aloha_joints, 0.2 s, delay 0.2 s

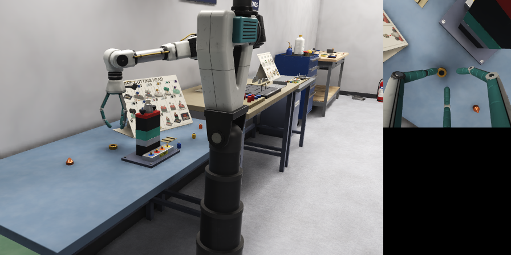R joints 77 40 -90 99 79 -84 -43, 591 -175 116, -1 0 -100, -22 97 0, 52, tips 0 -33 199, 28 16 199, -28 16 199. Torso joints 423. Base. Camera -382 926 548, 46 -84 -29, -87 -49 3
[1.342, 0.701, -1.567, 1.731, 1.372, -1.462, -0.756, 0.30, 0.000, -0.033, 0.199, 0.028, 0.016, 0.199, -0.028, 0.016, 0.199, 0.423, 0.000, 0.000, 0.000]

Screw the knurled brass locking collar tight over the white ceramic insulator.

[1.268, 0.607, -1.610, 1.533, 1.316, -1.351, -1.116, 0.30, 0.000, -0.033, 0.199, 0.027, 0.016, 0.199, -0.027, 0.016, 0.199, 0.423, 0.000, 0.000, 0.000]
